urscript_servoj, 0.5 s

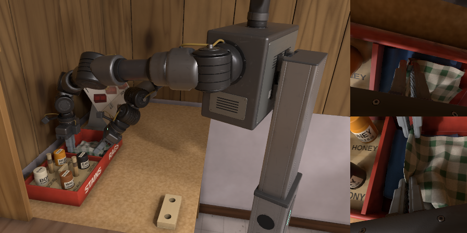R joints 71 -22 -112 53 -30 -26 114, 566 249 52, 49 44 -75, 67 -74 0, 4. L joints 84 14 -126 42 -59 23 -30, 661 300 51, -1 -1 -100, 41 -91 0, 9. Torso joints 861. Base. Camera -251 913 683, 50 -76 -42, -83 -56 3
servoj([1.2306, -0.3755, -1.9526, 0.9183, -0.5288, -0.4612, 1.9814]) # right
rq_move(245) # right
servoj([1.4687, 0.2507, -2.2023, 0.7244, -1.0294, 0.4079, -0.5304]) # left
rq_move(234) # left
set_torso([0.861])
set_base([0.000, 0.000, 0.0000])

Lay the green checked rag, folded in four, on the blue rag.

servoj([1.2318, -0.3741, -1.9536, 0.9270, -0.5296, -0.4600, 1.9756]) # right
rq_move(192) # right
servoj([1.4712, 0.2485, -2.2063, 0.7199, -1.0297, 0.4056, -0.5314]) # left
rq_move(194) # left
